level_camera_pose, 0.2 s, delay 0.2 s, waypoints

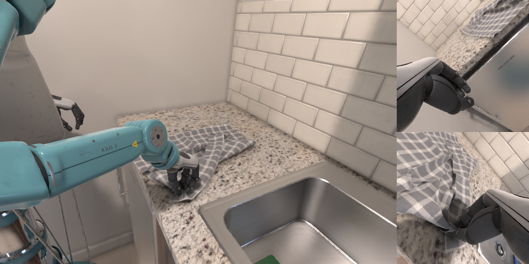R -24 393 436, 0 100 1, 77 0 64, 0, tips 13 34 125, 21 47 125, 5 50 125. L -453 368 722, 16 98 7, -90 18 -41, 10, tips 15 -34 124, 21 -59 125, 4 -60 125. Camera 1324, 2 46 89, 100 -5 0
R494598359500600501577500564000t500500500i500500500m500500500 L387592430516598507410518459010t500500500i500500500m500500500

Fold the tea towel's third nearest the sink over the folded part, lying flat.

R494598359500600501577500564029t502486499i500524501m500520500 L387592430516598507411517458010
